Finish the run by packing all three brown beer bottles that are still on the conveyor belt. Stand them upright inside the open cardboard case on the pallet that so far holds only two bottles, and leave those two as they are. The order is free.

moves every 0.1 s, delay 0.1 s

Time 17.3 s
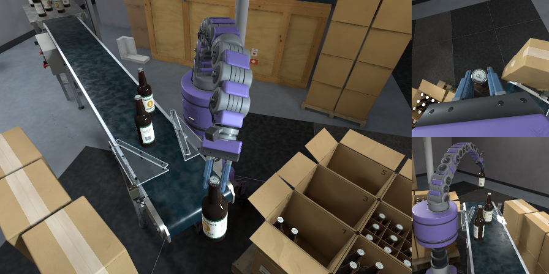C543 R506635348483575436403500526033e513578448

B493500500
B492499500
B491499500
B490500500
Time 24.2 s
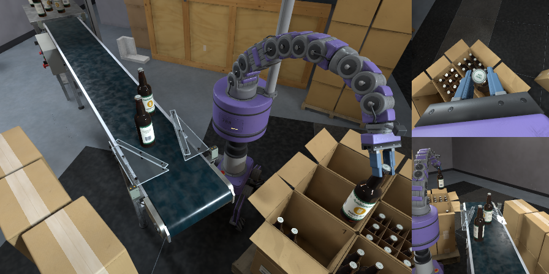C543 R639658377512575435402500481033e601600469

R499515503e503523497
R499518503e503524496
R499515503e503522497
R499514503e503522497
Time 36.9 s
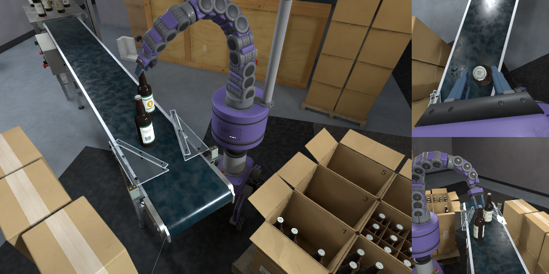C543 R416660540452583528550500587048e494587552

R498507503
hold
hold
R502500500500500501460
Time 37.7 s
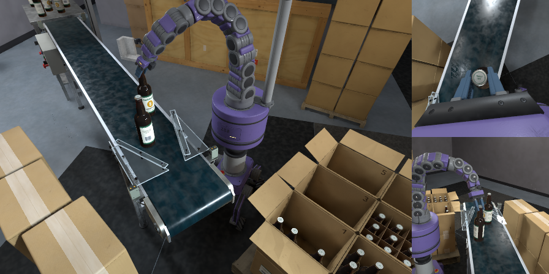C543 R415662541451583528550500587033e492589552

hold
R502501501
hold
hold
R501492501
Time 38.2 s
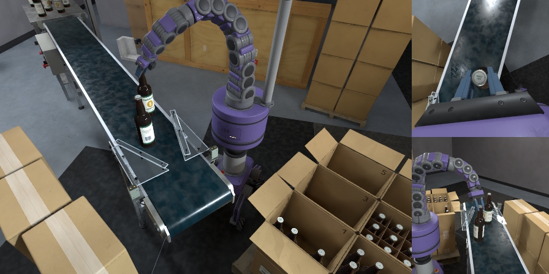C543 R415662541451583528550500587033e492589552

R502483500
R502471500
R505460497
R508452490500498501500
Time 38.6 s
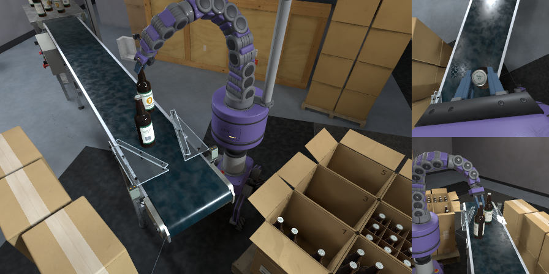C543 R415655541452583528550500587033e493587553

R511449483500495501500
R514451477500493501500
R516451472500493501500
R518454467501491501500
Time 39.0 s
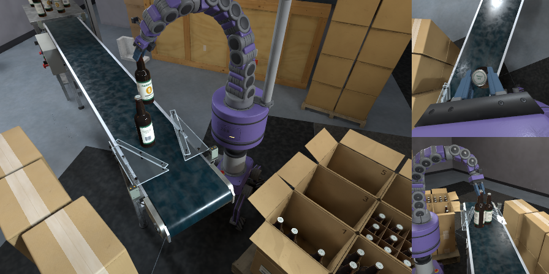C543 R419635533450583524543500590033e499580551

R521456463501490501500
R523461461500489501500
R524464460500489500500
R526468457500488500500
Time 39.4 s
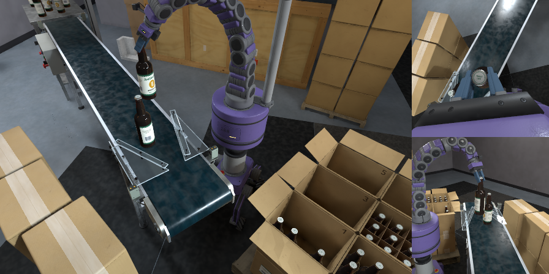C543 R428618518446583516529500596033e507573544

R528470455500487501500
R530474454500486501500
R532477454500485501500
R533481452500484501500
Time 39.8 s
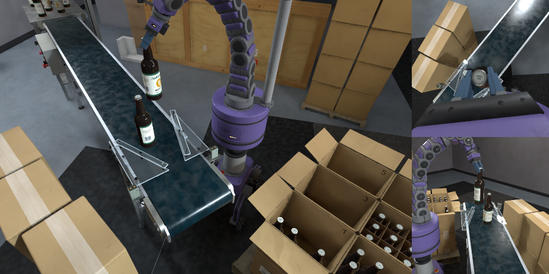C543 R439607499445583506510500599033e514569535

R533486452500485500500
R535489452500484500500
R535491452499484501500
R537493453499484501500
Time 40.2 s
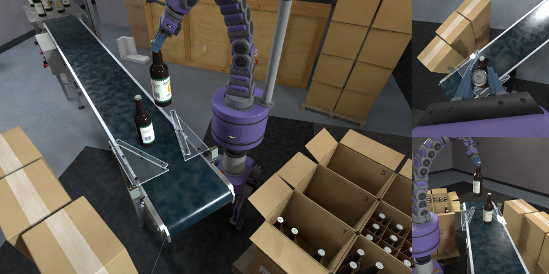C543 R453601478445583493487499599033e520567527

R537496453500484500500
R538499454500484500500
R539501454500485500500
R540501456499485500500
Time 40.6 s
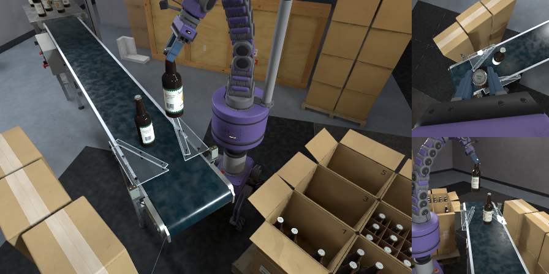C543 R468601458448583481465499594033e527567519

R540503457499485500500
R540505458499485501500
R541506459499485501500
R542507460500485500500
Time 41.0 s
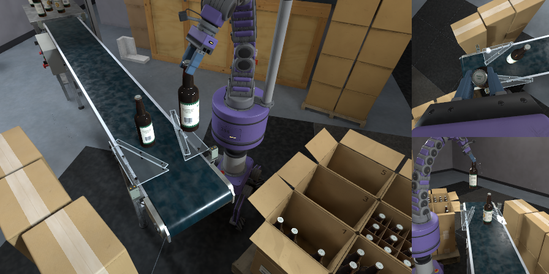C543 R487604437454583469443499582033e534569510

R543509462499486500500
R544511464499486500500
R545511467499487500500
R546513468499487500500
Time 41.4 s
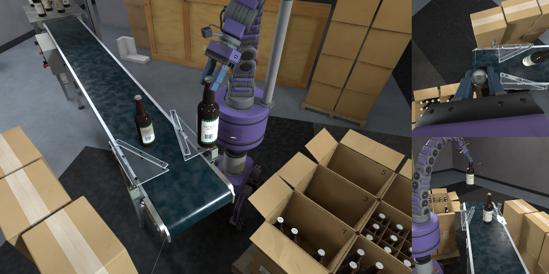C543 R504608423460583461429499571033e539571504

R546515470499487500500
R547516473499487500500
R547517476499487500500
R547518478499488500500
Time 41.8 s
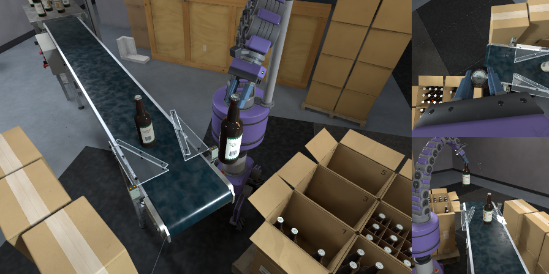C543 R526617408469583454416499555033e548576495

R549520479499488500500
R549522482500488499500
R548522484499488499500
R548523486499489500500
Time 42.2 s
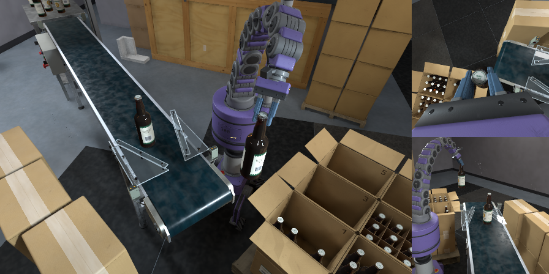C543 R547627399478583449408499539033e556580490

R549525488499489500500e518512487
R549526490499489500500
R548528492499490500500
R546528493499490500500
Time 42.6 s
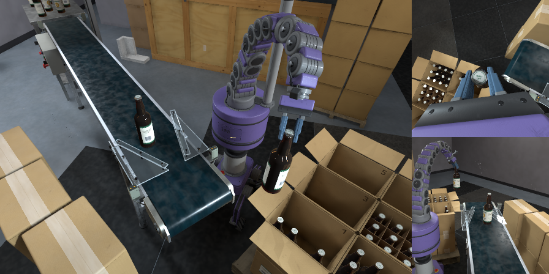C543 R568640394485583446403499525033e565585486

R547528494499490499500
R546529496499490499500
R545531497500491500500
R544535498500491500500
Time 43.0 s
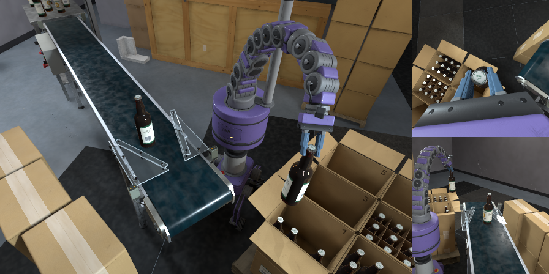C543 R586652391493583445401499512033e572590483

R544535498499491499500
R542535500499492499500
R541534501499492499500
R539537502499492499500
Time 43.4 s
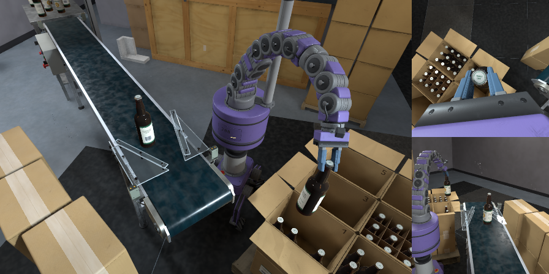C543 R607670390500583445400499498033e585600478

R538539502499493500500
R535539503499494500500
R531537504499494500500
R525534504500495499500
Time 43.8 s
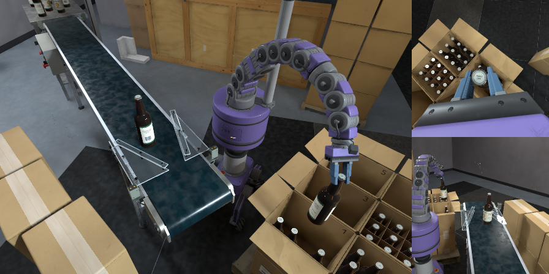C543 R623688390506583444401499489033e595611474

R519530504500496499500
R512523503
R507517503499498500500
R502508503499499500500
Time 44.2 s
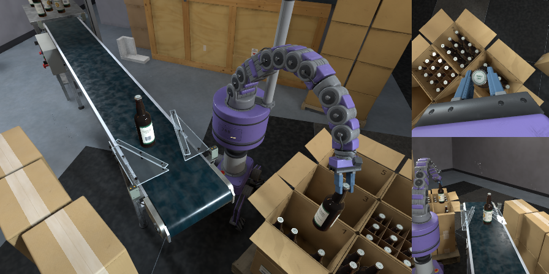C543 R630700390508583445401500484033e599618471

hold
hold
hold
R499497502
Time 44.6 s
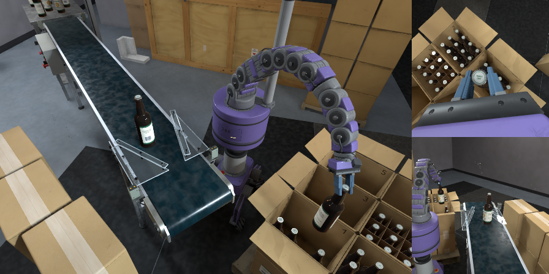C543 R630701390509583445401500484033e599619471

hold
R498497503
R497496503
hold
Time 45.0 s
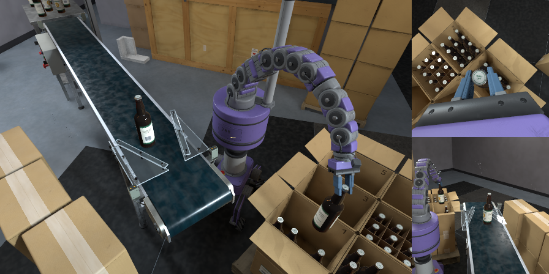C543 R629701390509583445401500484033e599619471

R499496503
hold
hold
hold
R500504503
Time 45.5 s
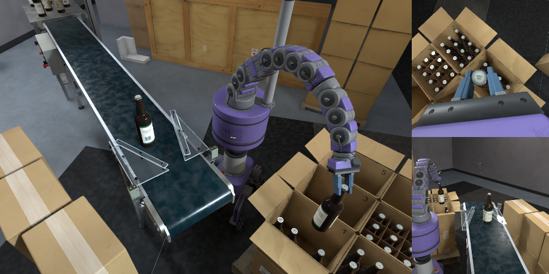C543 R629701391509583445401500484033e599619471

R501512504
R502521506
R502527507499499500500
R501535506
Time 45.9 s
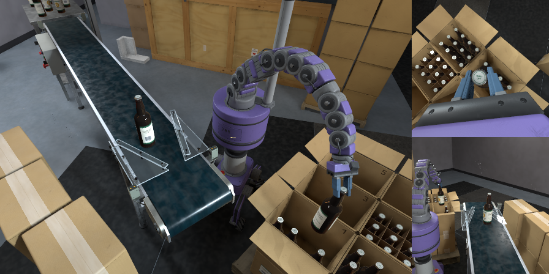C543 R630707391509583445401500484033e601622471

R500540503
R498545503
R499548503
R499550503
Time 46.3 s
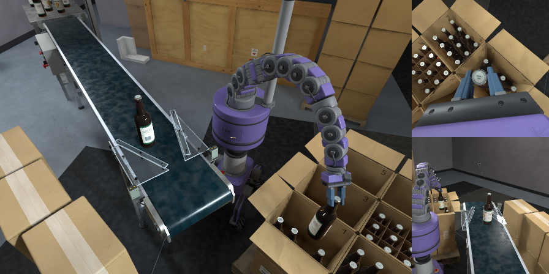C543 R630725392509583445401499483033e604634468

R499549502
R499550503
R498550503
R498549503
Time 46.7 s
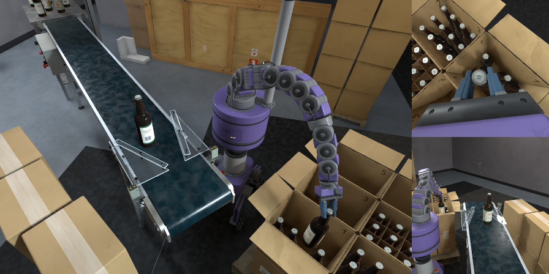C543 R630748391508583445401499484032e607653464

R499548503
R500546504
R499540503
R499533502499500499500
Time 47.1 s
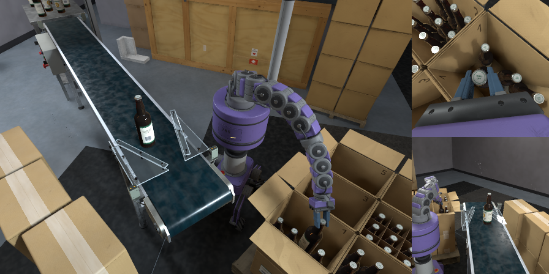C543 R630771392508583445401499484032e601675460

R498528502
R499523501
R498517501
R498511502
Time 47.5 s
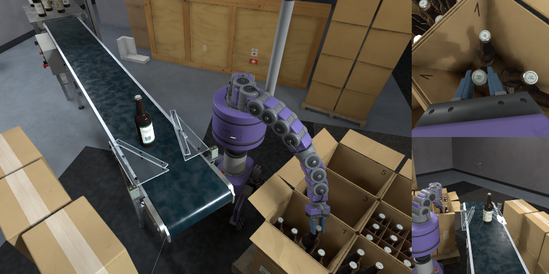C543 R630785392509583445401499484032e595690457

R498506502
R500505502
R500504502
R499501502
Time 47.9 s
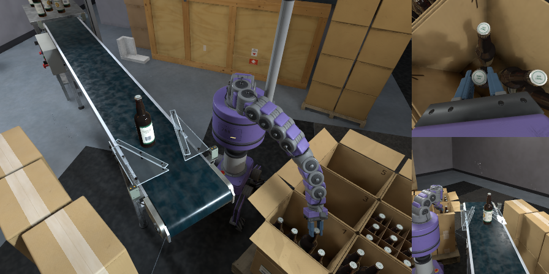C543 R630790392509583445401499484032e594696457

hold
hold
hold
R499500501500500500516
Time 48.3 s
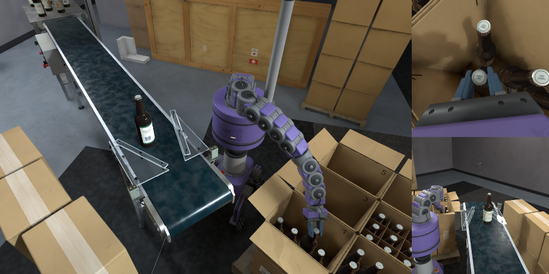C543 R630791392509583445401500484032e593697456

hold
hold
hold
R500495501
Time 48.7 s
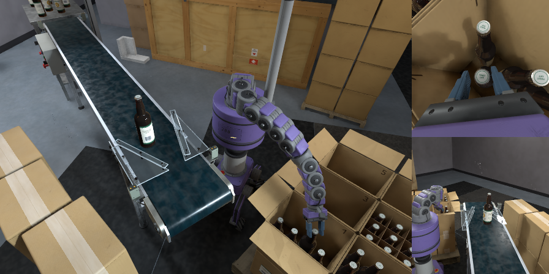C543 R630791392509583445401500484048e593697456

R500485501
R500472501
R500463501
R499456501e512456507
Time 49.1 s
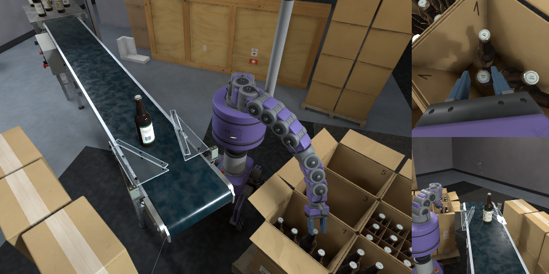C543 R630782392509583444401500483048e595690457

R497451502501500501500e513452508
R494449502501501501500e517448510
R489448503502502501500e517444510
R483447503502504501500
